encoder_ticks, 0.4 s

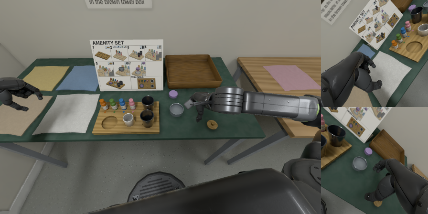R joints 61 70 -72 143 40 -83 79, 351 -237 138, 0 1 -100, 100 -10 0, 75, tips 15 2 125, 23 92 126, 6 91 126, -10 40 66, -21 39 60. L joints 38 64 -12 95 83 -83 -20, 467 409 224, 0 0 -100, -82 57 0, 27, tips 15 -18 124, 16 -76 125, 6 -43 74, -10 -40 66, -21 -39 60. Torso joints 329. Base. Head -12 52. Camera 73 -15 592, 59 -13 -80, -21 -98 0
2738,2845,1233,3678,2497,1101,2943,75,15,2,125,23,92,126,6,91,126,-10,40,66,-21,39,60,2479,2775,1912,3134,2995,1101,1816,27,15,-18,124,16,-76,125,6,-43,74,-10,-40,66,-21,-39,60,329,0,0,2048,1911,2640

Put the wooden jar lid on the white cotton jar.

2661,3009,1220,3659,2450,1250,2948,75,15,2,125,23,92,126,6,92,126,-10,41,66,-21,39,60,2480,2775,1911,3134,2994,1101,1816,27,15,-18,124,16,-76,125,6,-43,74,-10,-40,66,-21,-39,60,329,0,0,2048,1912,2640
